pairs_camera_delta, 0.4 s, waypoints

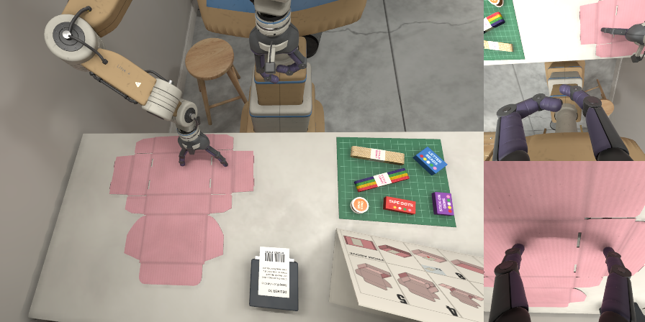R -127 7 831, 13 57 81, 99 1 -16, 126, tips 0 -74 146, 0 73 147. L 77 -191 577, 15 33 93, -99 -2 17, 0, tips 0 0 146, 0 -11 108. Base. Camera 1573, -15 -34 -93

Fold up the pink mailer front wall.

R: position x=+33 y=-8 z=+1 rotation rx=+0.1 ry=+0.2 rz=+0.4 grip=-10 thumb thumb_x=+0 thumb_y=+4 thumb_z=+1 index index_x=+0 index_y=+0 index_z=-1 | L: position x=+0 y=+0 z=+0 rotation rx=+0.0 ry=-0.1 rz=+0.0 thumb thumb_x=+0 thumb_y=+0 thumb_z=+0 index index_x=+0 index_y=+0 index_z=+1 | base forward=+0 left=+0 turn_left=+0.0
